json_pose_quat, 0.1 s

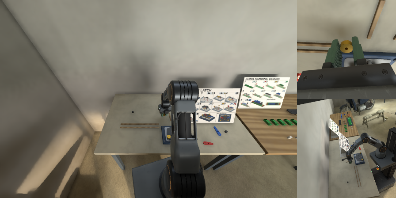R 509 -120 934, 0 0 -100, -1 -100 0, 25. Base. Camera 20 145 1615, 71 -19 -68, -26 -97 0
{"arm": {"position": [0.509, -0.120, 0.934], "rotation": [0.001, 1.000, -0.007, 0.001], "gripper": 0.025}, "base": [0.000, 0.000, 0.000]}

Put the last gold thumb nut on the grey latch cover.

{"arm": {"position": [0.493, -0.128, 0.954], "rotation": [0.001, 0.988, 0.155, 0.001], "gripper": 0.000}}
